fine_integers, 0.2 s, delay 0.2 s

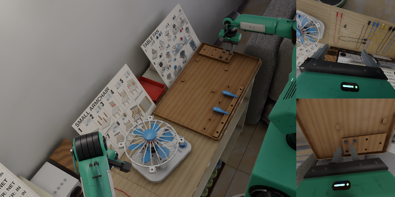R 491 -739 97, 0 0 -100, 100 1 0, 29. L 537 333 429, 0 0 -100, 0 100 0, 110. Base. Camera 140 598 1322, 37 -53 -76, -87 -47 -10
49087,-73936,9722,22122,22303,48,2875,53696,33286,42872,12,-31394,0,11000,0,0,0

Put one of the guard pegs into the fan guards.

49149,-74569,6961,22230,22216,48,2675,53667,33306,42880,11,-31397,17,11000,1,9,-1
